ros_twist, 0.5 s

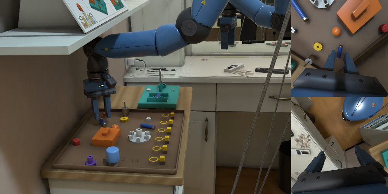R 334 -391 157, 0 0 -100, 0 100 0, 94. L 559 269 40, 0 0 -100, 62 78 0, 29. Base. Camera -92 1110 481, 47 -81 -34, -87 -48 -5

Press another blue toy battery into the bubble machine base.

right_twist: {linear: {x: 0.000, y: 0.000, z: 0.000}, angular: {x: 0.00, y: 0.00, z: 0.00}}
right_gripper: {position: 0.094}
left_twist: {linear: {x: -0.004, y: 0.002, z: -0.035}, angular: {x: 0.00, y: 0.00, z: 0.00}}
left_gripper: {position: 0.000}
cmd_vel: {linear: {x: 0.000, y: 0.000}, angular: {z: 0.000}}
